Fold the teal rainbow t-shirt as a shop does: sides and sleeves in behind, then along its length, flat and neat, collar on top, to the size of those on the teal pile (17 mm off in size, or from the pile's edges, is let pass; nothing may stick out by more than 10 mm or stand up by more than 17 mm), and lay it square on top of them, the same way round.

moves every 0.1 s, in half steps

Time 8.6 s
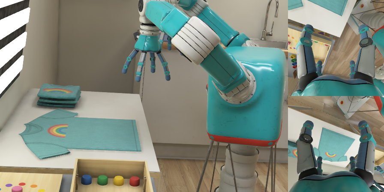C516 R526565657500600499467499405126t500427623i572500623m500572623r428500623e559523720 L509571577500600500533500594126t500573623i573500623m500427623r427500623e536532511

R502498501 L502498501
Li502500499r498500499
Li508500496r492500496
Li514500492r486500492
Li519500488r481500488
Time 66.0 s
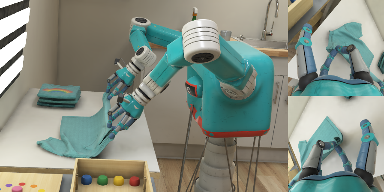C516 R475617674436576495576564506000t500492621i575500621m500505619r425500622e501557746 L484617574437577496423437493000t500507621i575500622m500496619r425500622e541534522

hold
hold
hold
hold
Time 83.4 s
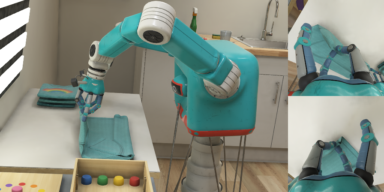C516 R451632669468595498595532507000t500492621i576500621m500504618r425500622e484563739 L461612593478598499403478493000t500508620i576500621m500494619r424500622e512527543

R518498502500500508500 L541500504500500506500
R516500501500500508500t500523481 L539504504
R516502503500500508500 L539508504499500504500
R516502503500500508500 L539512504498500506500
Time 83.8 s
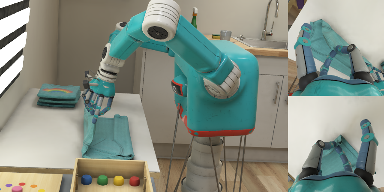C516 R455633670463593497592537507000t500492621i576500621m500504618r425500622e485563740 L469613594474597498404474493000t500508620i576500621m500494619r424500622e515524542

R516504501500500508500 L539514504500500506500
R515504500500500508500 L537516503500500506500
R513506500500500508500 L535520503500500506500
R512506502500500508500 L532522504501500504500e497496510
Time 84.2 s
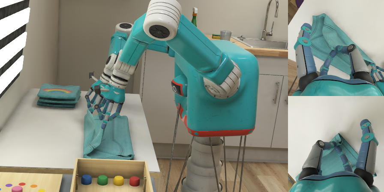C516 R457634670458591497590542507000t500492621i576500621m500504618r425500622e485564740 L476617594470595498405470493000t500508620i576500621m500494619r424500622e516523542

R514506502500500508500 L530524503499500504500e492500512
R514508502500500508500 L528524505498500506500
R512510502500500508500 L527526502501500504500
R510508501498500506500 L525526501501500504500
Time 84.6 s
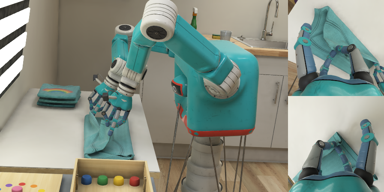C516 R460636670452588497588548506000t500492621i576500621m500504618r425500622e484566740 L482623595467594498406467493000t500508620i576500621m500494619r424500622e514525544

R510508501498500506500 L525528501499500504500
R508508500500500506500 L522526503499500504500
R508508500500500506500 L520526502501500504500
R508508500500500506500 L518526502501500504500e481522507
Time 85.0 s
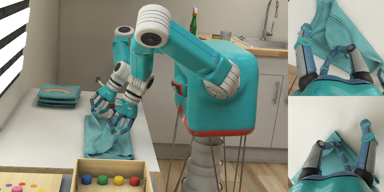C516 R461639670448585496585552506000t500492621i576500621m500504618r425500622e484568740 L487631595464593498407463493000t500508620i576500621m500495619r424500622e510529544

R508508500500500506500 L516524503499500504500e479522512
R506508500500500506500 L514522502499500504500e482522511
R506506500 L515522500501500504500
R506506502499500504500 L513522500
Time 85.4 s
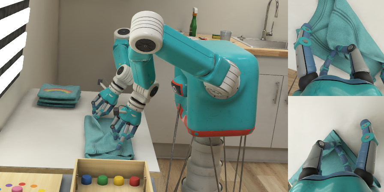C516 R462641670445583496583555506000t500492621i576500621m500504618r425500622e484570740 L489636595461592497408461493000t500508620i576500621m500495619r424500622e506534546

R506506502498500506500 L510518503499500504500
R504506501 L510516501
R503502499501500503500 L508508500
R502498501
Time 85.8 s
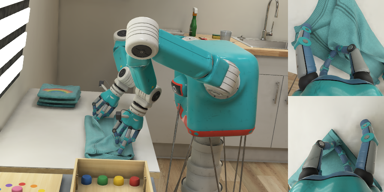C516 R463642670443582496582557506000t500492621i576500621m500504618r425500622e484572739 L491639595460591497409460493000t500508620i576500621m500495619r424500622e503539547

hold
hold
R502496501 L498494499
R504494499 L496490499501500503500
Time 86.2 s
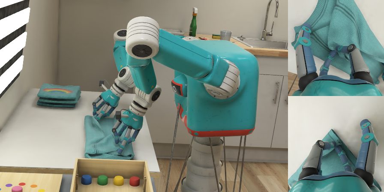C516 R463642670443582496582557506000t500492621i576500621m500504618r425500622e484572739 L490639595460591497409459493000t500508620i576500621m500495619r424500622e504538547

R506494500 L494488500
R506494500 L494486500499500504500
R506496500 L494488500
R508496500 L494490500499500502500
